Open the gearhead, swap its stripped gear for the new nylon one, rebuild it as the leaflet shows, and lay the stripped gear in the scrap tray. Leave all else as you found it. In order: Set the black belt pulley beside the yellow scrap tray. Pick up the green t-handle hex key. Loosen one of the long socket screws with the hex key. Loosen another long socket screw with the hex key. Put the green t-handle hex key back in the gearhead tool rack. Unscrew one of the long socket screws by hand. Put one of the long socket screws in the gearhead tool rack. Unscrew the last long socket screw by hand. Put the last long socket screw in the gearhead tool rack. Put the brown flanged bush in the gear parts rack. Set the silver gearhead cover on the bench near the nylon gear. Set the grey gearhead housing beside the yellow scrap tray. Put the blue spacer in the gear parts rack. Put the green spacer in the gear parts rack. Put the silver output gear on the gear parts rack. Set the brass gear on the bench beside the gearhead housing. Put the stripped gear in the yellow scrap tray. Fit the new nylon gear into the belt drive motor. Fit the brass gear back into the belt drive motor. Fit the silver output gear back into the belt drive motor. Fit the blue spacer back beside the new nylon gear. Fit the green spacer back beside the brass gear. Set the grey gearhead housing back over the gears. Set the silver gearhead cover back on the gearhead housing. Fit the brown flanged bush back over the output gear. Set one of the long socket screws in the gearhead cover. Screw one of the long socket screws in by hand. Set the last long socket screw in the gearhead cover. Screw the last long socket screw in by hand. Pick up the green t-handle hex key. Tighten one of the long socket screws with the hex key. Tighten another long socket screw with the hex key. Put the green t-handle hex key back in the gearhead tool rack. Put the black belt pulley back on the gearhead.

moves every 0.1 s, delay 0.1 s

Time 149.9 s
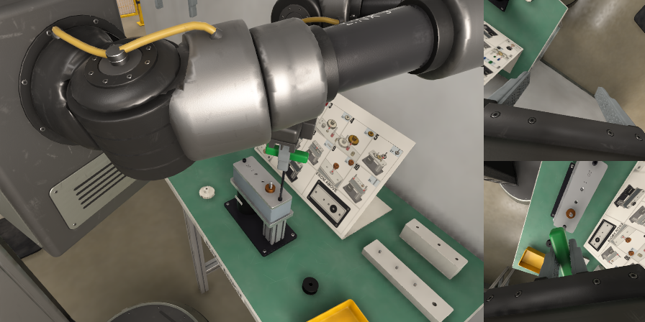C543 R523617370499600502532499595017e570530335 L458579481500600500417500556110e399504467

R501504499500481501500
R500503500500481500500
R500503499500481500500
R500503499500481500500
R500504499500481500500
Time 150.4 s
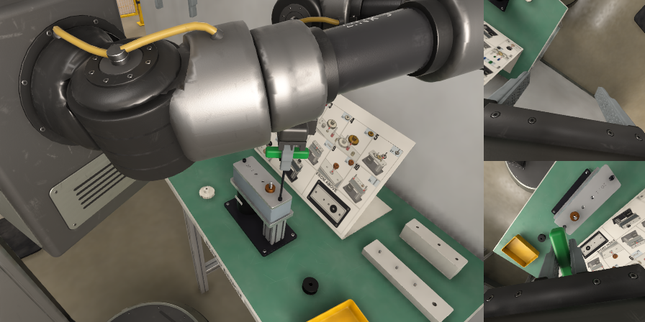C543 R523617370498600501500499600017e570531335 L458579481500600500417500556110e399504467

R500504500499481500500
R501503500499481501500
R501503499500481501500
R501504499500481501500
R500500499500487500500
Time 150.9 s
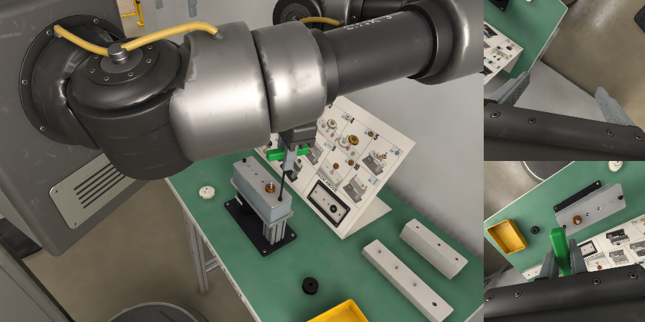C543 R523617370498600500469499595017e570532334 L458579481500600500417500556110e399504467

R500499500499496500500
R500498500499502500500
R500498500499505500500
hold
R499497500
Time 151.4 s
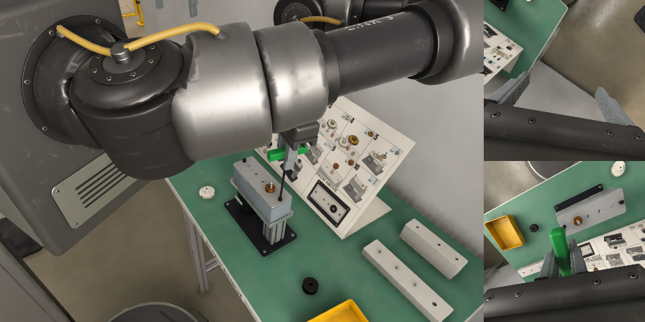C543 R523617370497600499466500594017e570532335 L458579481500600500417500556110e399504466

R500497500
R500496500
hold
hold
hold
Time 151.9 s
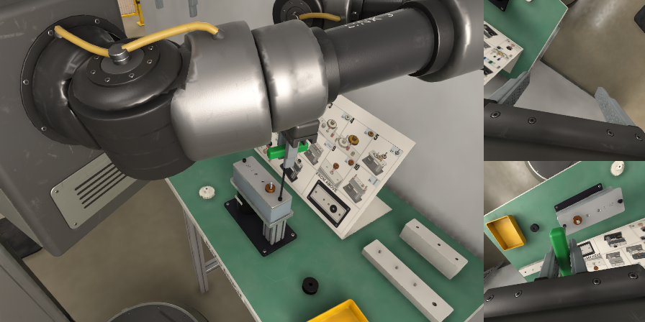C543 R523615370498600499466500594017e570531335 L458579481500600500417500556110e399504466

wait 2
R499499500500500499500
Re498494503
R499499500500504499500e498490503
R499500500500521499500e496480503
R500500500500538500500e493472503
R500500500500547500500e495478501
